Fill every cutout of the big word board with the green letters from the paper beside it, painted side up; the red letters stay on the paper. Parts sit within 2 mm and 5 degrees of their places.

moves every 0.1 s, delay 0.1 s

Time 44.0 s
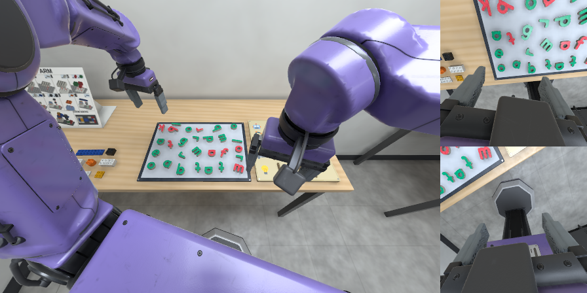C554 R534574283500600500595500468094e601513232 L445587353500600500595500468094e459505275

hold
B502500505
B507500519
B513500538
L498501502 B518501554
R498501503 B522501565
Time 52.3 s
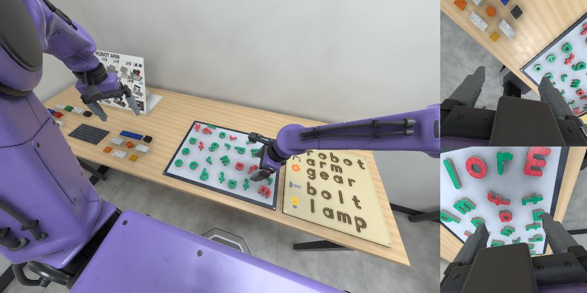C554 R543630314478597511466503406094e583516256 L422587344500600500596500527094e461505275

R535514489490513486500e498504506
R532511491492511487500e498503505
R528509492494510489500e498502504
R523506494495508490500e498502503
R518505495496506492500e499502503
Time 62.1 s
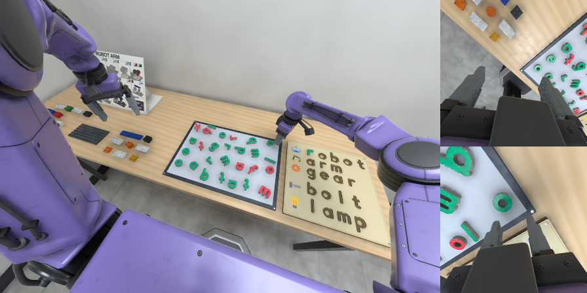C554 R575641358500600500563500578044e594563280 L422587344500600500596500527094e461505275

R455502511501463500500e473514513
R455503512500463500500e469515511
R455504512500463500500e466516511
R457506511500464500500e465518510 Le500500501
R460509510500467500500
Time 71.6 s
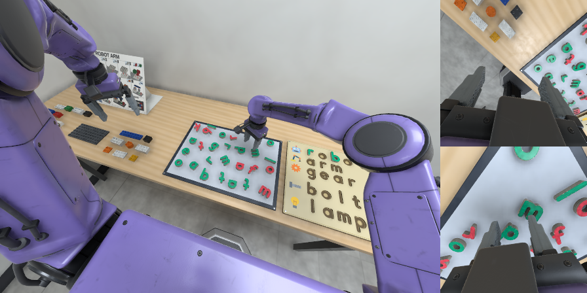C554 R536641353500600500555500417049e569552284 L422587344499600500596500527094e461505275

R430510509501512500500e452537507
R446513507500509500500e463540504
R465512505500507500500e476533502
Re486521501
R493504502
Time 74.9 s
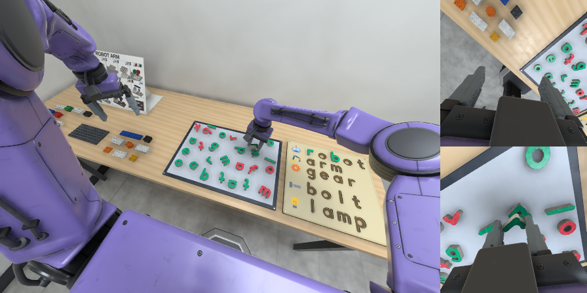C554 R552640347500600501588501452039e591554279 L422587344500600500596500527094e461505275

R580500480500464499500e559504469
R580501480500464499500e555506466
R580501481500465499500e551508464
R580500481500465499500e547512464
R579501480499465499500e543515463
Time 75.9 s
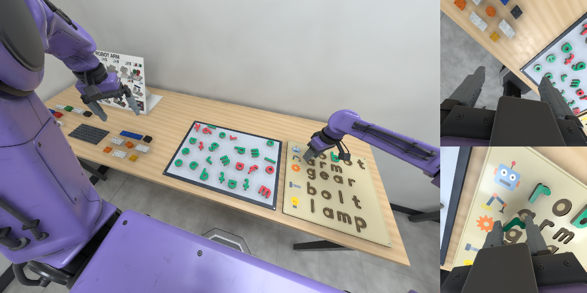C554 R612641332499600500591501541039e625561252 L422587344500600500596500527094e461505275

R547509488500479499500
R532511492500485499500
R518515495
R508515498
hold
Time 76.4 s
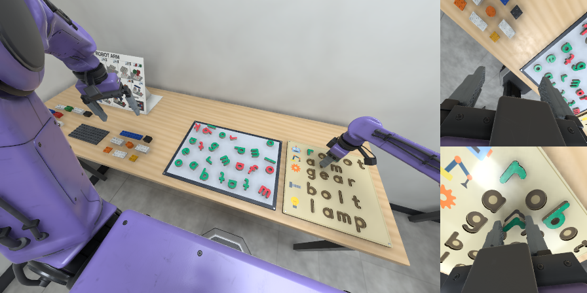C554 R624646328500600500581500558039e628566248 L422587344500600500596500527094e461505275

hold
hold
hold
hold
R499502500500499500492
R499505500
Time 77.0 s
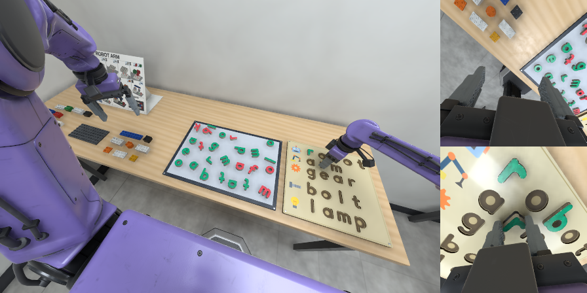C554 R625647328500600500581500559039e628566248 L422587344500600500596500527094e461505275

R499508500
R500510500
R500508500
hold
hold
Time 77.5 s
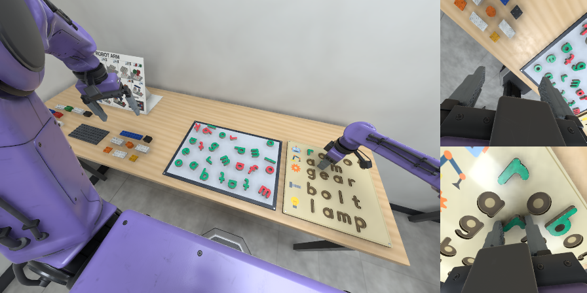C554 R624650328500600500580500559039e628567249 L422587344500600500596500527094e461505275

hold
R500501499500500500515
R500501499500500500506
hold
hold
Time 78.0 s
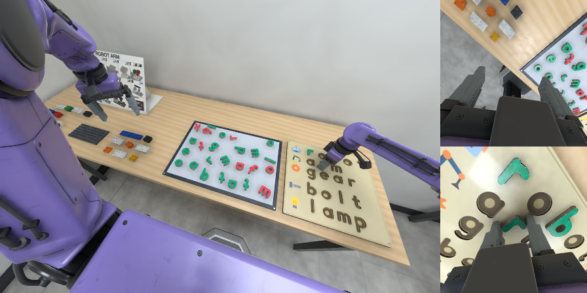C554 R624650328500600500580500559045e628567249 L422587344500600500596500527094e461505275

R500495500
R500487500
R498481501500502500500
R494482502500506500500
R486484503500512501500
R477486505500520500500
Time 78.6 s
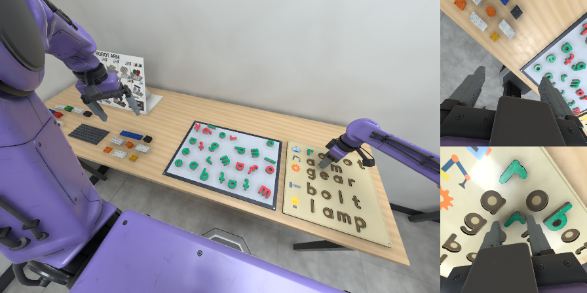C554 R623645328500600500583500556045e628565249 L422587344500600500596500527094e461505275

R468488507500527500500e493490509
R460489509500533500500
R455492509500537500508
R452494510500539501500
R451497510500540501500
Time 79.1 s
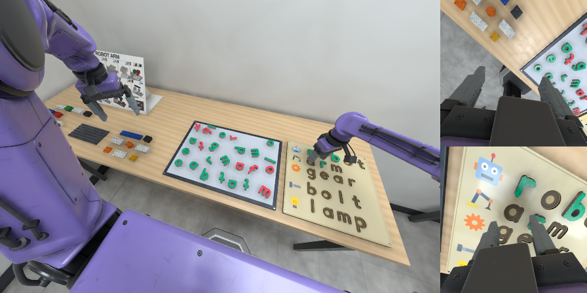C554 R609641332500600500599499517053e624560253 L422587344500600500596500527094e461505275

R450498511500541501500e479486523
R450499510500540500500e478488523
R450499510500540500500e476489524
R450500510500540500500e474488523
R450500511500541500500e471488524
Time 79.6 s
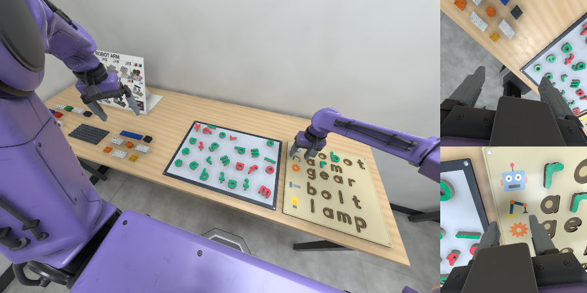C554 R590641336500600500594500465053e616555262 L422587344500600500596500527094e461505275

R450500511500541501500
R451500511500540501500
R450500510500540501500
R451501510500540500500
R450501511500540500500e461493520
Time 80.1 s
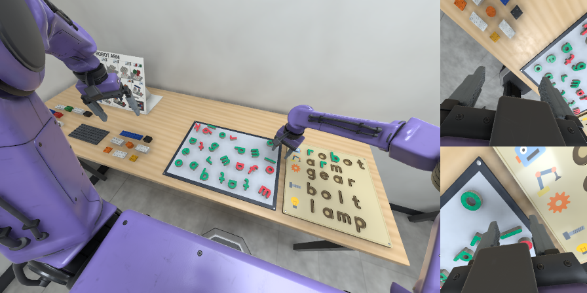C554 R571641340500600500562500422053e603550272 L422587344499600500596500527094e461505275

R451504510500540500500e461496519
R452506510501539500500e461499518
R456509509501536500500
R464511508500531500500
R472511506500525500500
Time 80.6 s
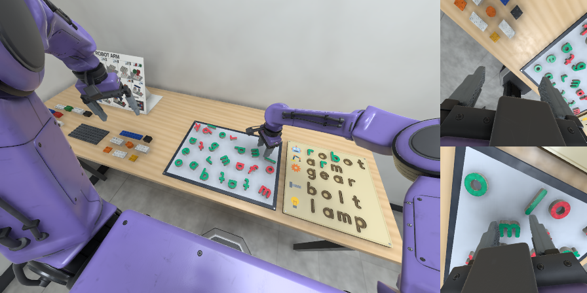C554 R553643345500600500517500401053e588549279 L422587344500600500596500527094e461505275

R482509504500517500500
R490505502
hold
hold
hold
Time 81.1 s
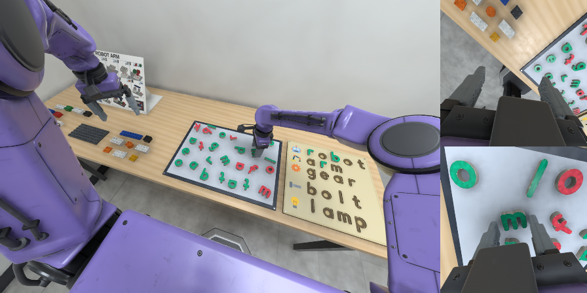C554 R549645346500600500502500400053e583550281 L422587344500600500596500527094e461505275

R500500500
hold
R500504500
R500511499
R500515499
R500513499
R500509500
hold
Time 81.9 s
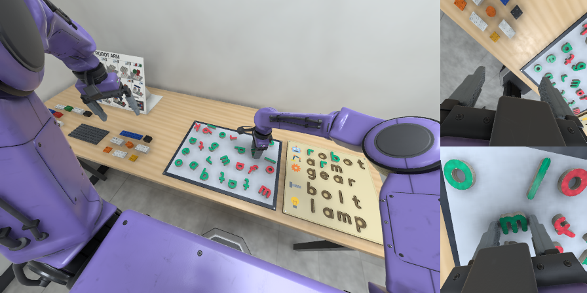C554 R549649345500600500502500400053e582552281 L422587344500600500596500527094e461505275

R500502500500500500488
hold
hold
hold
R500495500
R500488500e505494496
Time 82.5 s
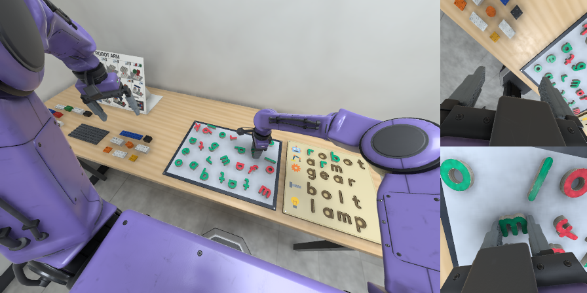C554 R549650346500600500502500400044e582552282 L422587344500600500596500527094e461505275

R504482499500498500500
R511481497500495500500
R524482494500490500500
R539483491500484500500
R554485487500479500500e545492478
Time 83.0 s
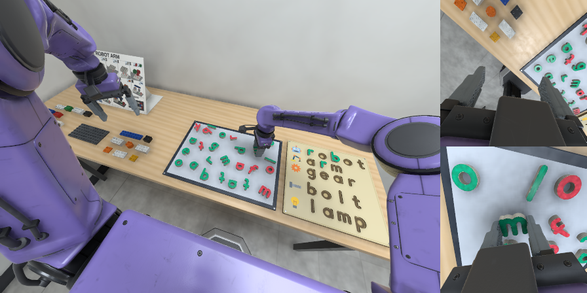C554 R553644345500600500508500400044e588548278 L422587344500600500596500527094e461505275

R567489484500474500500
R575493482500471500500
R580497481499469500500e555506467
R582499480499469500500e553510465
R582500480499469500500e549513463
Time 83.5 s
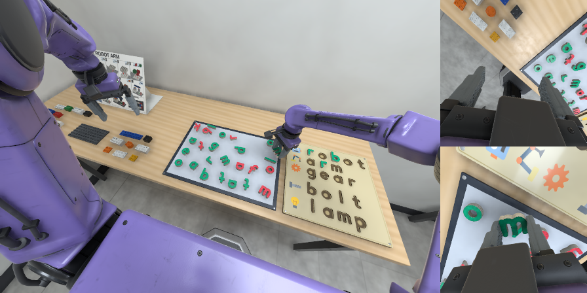C554 R578640338500600501542501409044e608548267 L422587344500600500596500527094e461505275

R582501480500469499500e544513462
R582501480500468499500e539515463
R582501480500468499500e535517464
R582501480500468499500e531519466
R579503481500470500500e525518470
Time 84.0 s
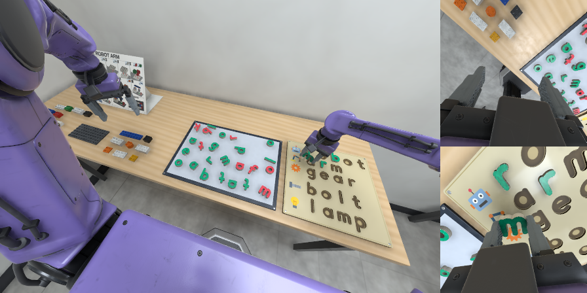C554 R609640331500600501576501434044e623554252 L422587344500600500596500527094e461505275

R574505483500472500500e520519475
R563508485499476499500e514517481
R549509488500481499500
R533511492500486499500
R519515495
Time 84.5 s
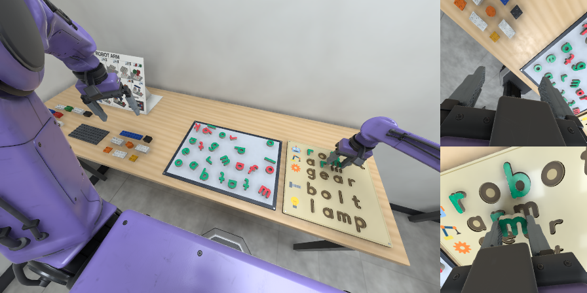C554 R634643324500600500593500463044e629560245 L422587344500600500596500527094e461505275

R508515498
hold
hold
R500502500
hold
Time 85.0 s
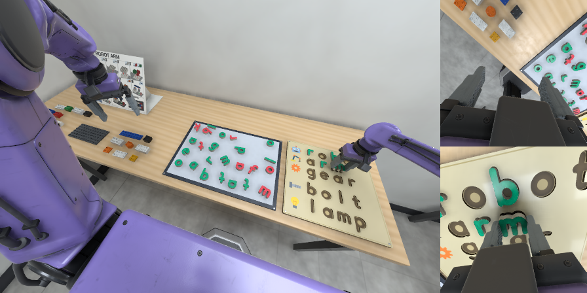C554 R638647323500600500595500468044e629562245 L422587344500600500596500527094e461505275

hold
R500502500500500500492
R499505499500499500500
R499508499
R499509499
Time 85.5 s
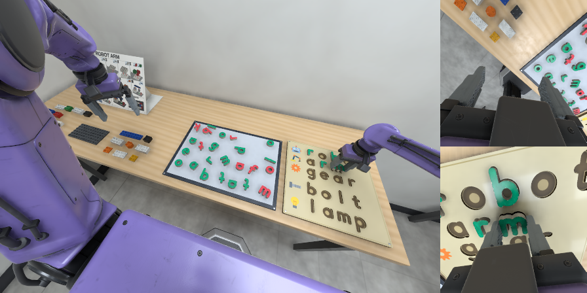C554 R638648323500600500595500468043e629563245 L422587344500600500596500527094e461505275

R500507499
R500504500
R500502500
hold
hold
R500501500500500500515
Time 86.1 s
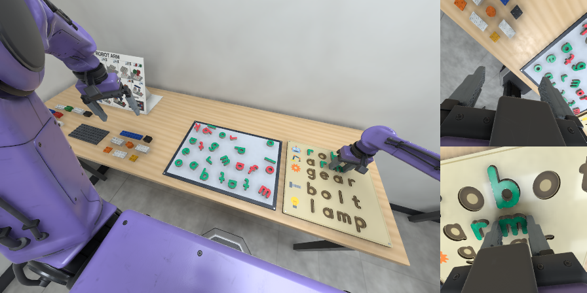C554 R638650323500600500595500469043e629563246 L422587344500600500596500527094e461505275

R500501500500500500506
hold
hold
R500495500
R500487500
R496480500500499500500
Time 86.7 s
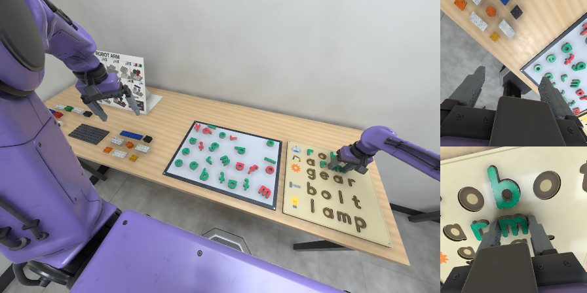C554 R638650323500600500595500469049e629563246 L422587344500600500596500527094e461505275

R489479501500497500500
R475481501500494500500e500492497
R460483503500490500500e498491501
R443487505500487500500e495490505
R430490506500484500500e491489513
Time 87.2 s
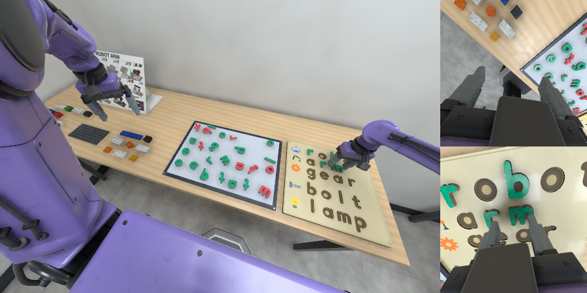C554 R630643324500600500597500475049e629559245 L422587344500600500596500527094e461505275

R421494507500482500486e488490518
R416496507499481500500e484491524
R415498507499481501500
R414499506499481501500
R415500506500481501500e473493533
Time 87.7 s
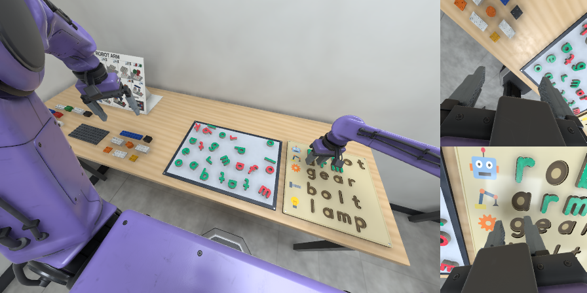C554 R600640327501600500600499498035e623555254 L422587344500600500596500527094e461505275

R414500506500480500500e469494535
R414500506500480500500e467498535
R414500507500480500500e462499537
R414500507500481501500e459501536
R414500507500481501500e455503535
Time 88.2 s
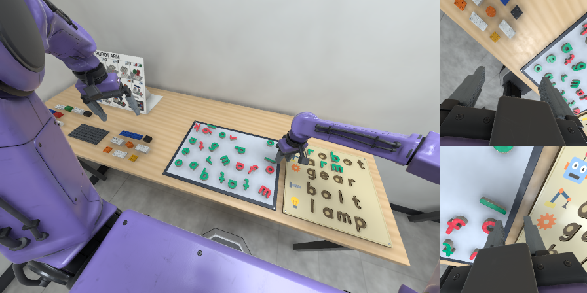C554 R568641330501600500597499524035e610554268 L422587344499600500596500527094e461505275

R414500506500481501500e451505534
R414500506500481501500e447507532
R415500507501481501500e444508529
R415500507501481501500e440512527
R414500507501481501500e437514523
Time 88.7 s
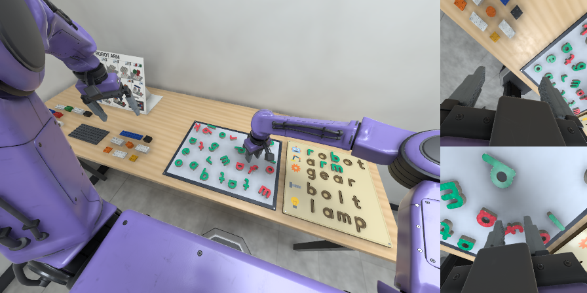C554 R535641333500600499588500547035e589556281 L422587344499600500596500527094e461505275

R414501507501481500500e433517519
R417504507501481500500e432520514
R423507506501482500500e434523509
R436511505500485501500e441524505
R450512504501488501500e454521501
